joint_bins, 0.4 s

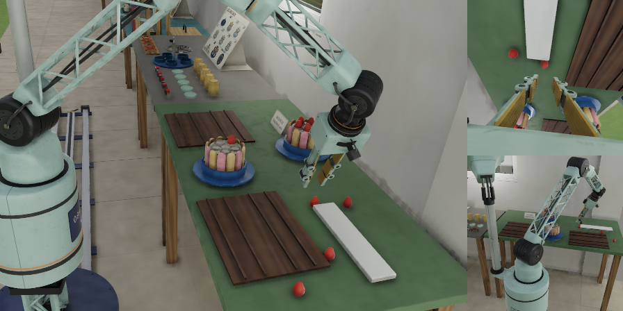R joints 18 44 83 23 68 50, 851 -131 91, -8 41 -91, -98 -19 0, 41. Torso joints 15. Base. Camera 478 -1209 743, 11 87 -47, 99 -9 7

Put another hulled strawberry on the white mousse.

128 138 121 124 129 120 59 128 128 128 128
